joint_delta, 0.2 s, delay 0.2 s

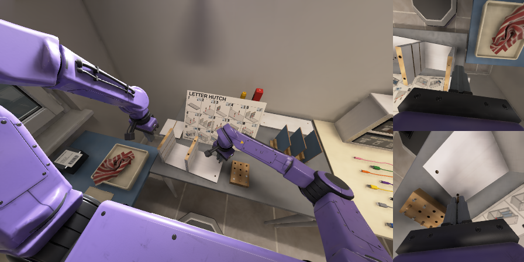R joints 61 23 101 96 27 113 -111, 455 -28 66, 0 -1 -100, 59 81 0, 6. L joints 165 6 -7 127 5 -43 0, 398 297 218, 0 0 -100, 12 99 0, 0. Torso joints 789. Base. Head 14 52. Camera 123 19 698, 60 15 -79, 24 -97 0

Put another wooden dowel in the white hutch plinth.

R495500500498498495501494 B500500500
